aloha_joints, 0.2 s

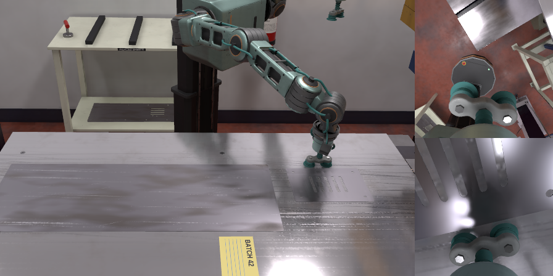R joints 105 13 -12 31 -39 -73 67, 713 -371 -3, -5 5 -100, -70 -71 0, 40. L joints 156 -10 41 74 45 -77 -3, 503 -4 289, 0 0 -100, 0 -100 0, 40. Torso joints 780. Camera 1175 -1339 727, -57 63 -53, 73 68 2
[2.714, -0.173, 0.724, 1.297, 0.785, -1.348, -0.045, 1.00, 1.826, 0.227, -0.218, 0.549, -0.689, -1.273, 1.163, 1.00, 0.780]

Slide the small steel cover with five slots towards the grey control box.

[2.712, -0.174, 0.724, 1.296, 0.785, -1.347, -0.045, 1.00, 1.755, 0.254, -0.161, 0.406, -0.631, -1.343, 1.108, 1.00, 0.780]
